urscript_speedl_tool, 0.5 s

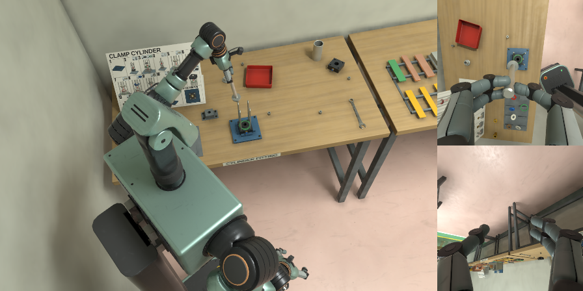R 137 1371 391, 33 85 41, -79 0 61, 70, tips 0 -44 145, 12 43 147, -12 43 147. L -56 1116 1045, 19 98 10, 15 8 -99, 5, tips 0 13 129, 12 -7 130, -12 -11 131. Base. Camera 2317, -7 84 54, 100 9 0

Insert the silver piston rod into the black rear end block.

speedl(in_tool([0.000, 0.000, 0.000, 0.00, 0.00, 0.00]), a=5) # right
rq_move(114) # right
set_thumb([0.000, 0.000, 0.000]) # right
set_index([0.000, 0.000, 0.000]) # right
set_middle([0.000, 0.000, 0.000]) # right
speedl(in_tool([0.048, 0.038, 0.010, 0.00, 0.00, 0.00]), a=5) # left
rq_move(255) # left
set_thumb([0.000, 0.000, 0.000]) # left
set_index([0.000, -0.002, 0.002]) # left
set_middle([0.000, 0.000, 0.000]) # left
set_base([0.000, 0.000, 0.000])
